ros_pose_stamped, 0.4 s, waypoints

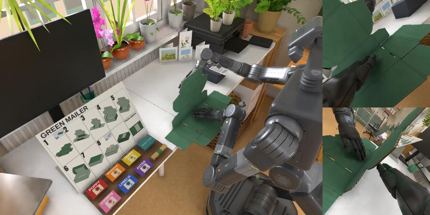R 579 -132 767, 0 11 -99, 0 99 11, 30, tips 56 103 74, 27 143 97, 4 153 102, -17 145 97, -40 123 85. L 380 -12 714, 10 -2 -99, -99 13 -10, 30, tips 55 -104 74, 26 -144 96, 4 -154 102, -17 -144 98, -40 -123 85. Base. Camera 52 760 1609, 48 -54 -69, -76 -65 -2
right_pose: {position: {x: 0.5791, y: -0.1319, z: 0.7670}, orientation: {x: 0.000, y: -0.999, z: -0.053, w: 0.000}}
right_gripper: {position: 0.0297}
right_thumb: {thumb_x: 0.0558, thumb_y: 0.1035, thumb_z: 0.0742}
right_index: {index_x: 0.0265, index_y: 0.1433, index_z: 0.0967}
right_middle: {middle_x: 0.0045, middle_y: 0.1531, middle_z: 0.1021}
right_ring: {ring_x: -0.0175, ring_y: 0.1446, ring_z: 0.0973}
right_little: {little_x: -0.0401, little_y: 0.1228, little_z: 0.0851}
left_pose: {position: {x: 0.3797, y: -0.0118, z: 0.7144}, orientation: {x: -0.658, y: 0.751, z: -0.041, w: 0.033}}
left_gripper: {position: 0.0297}
left_thumb: {thumb_x: 0.0551, thumb_y: -0.1039, thumb_z: 0.0741}
left_index: {index_x: 0.0262, index_y: -0.1437, index_z: 0.0965}
left_middle: {middle_x: 0.0044, middle_y: -0.1535, middle_z: 0.1021}
left_ring: {ring_x: -0.0174, ring_y: -0.1443, ring_z: 0.0975}
left_little: {little_x: -0.0396, little_y: -0.1231, little_z: 0.0853}
base: {forward: 0.0000, left: 0.0000, turn_left: 0.000}

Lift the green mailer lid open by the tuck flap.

right_pose: {position: {x: 0.5604, y: -0.1308, z: 0.7709}, orientation: {x: 0.000, y: -0.999, z: -0.053, w: 0.001}}
right_gripper: {position: 0.0300}
right_thumb: {thumb_x: 0.0558, thumb_y: 0.1034, thumb_z: 0.0743}
right_index: {index_x: 0.0272, index_y: 0.1430, index_z: 0.0965}
right_ring: {ring_x: -0.0175, ring_y: 0.1449, ring_z: 0.0969}
right_little: {little_x: -0.0400, little_y: 0.1226, little_z: 0.0852}
left_pose: {position: {x: 0.3768, y: -0.0113, z: 0.7056}, orientation: {x: -0.657, y: 0.754, z: -0.019, w: 0.015}}
left_gripper: {position: 0.0148}
left_thumb: {thumb_x: 0.0556, thumb_y: -0.1039, thumb_z: 0.0736}
left_index: {index_x: 0.0261, index_y: -0.1436, index_z: 0.0966}
left_middle: {middle_x: 0.0064, middle_y: -0.1365, middle_z: 0.1171}
left_ring: {ring_x: -0.0175, ring_y: -0.1443, ring_z: 0.0975}
left_little: {little_x: -0.0395, little_y: -0.1232, little_z: 0.0855}
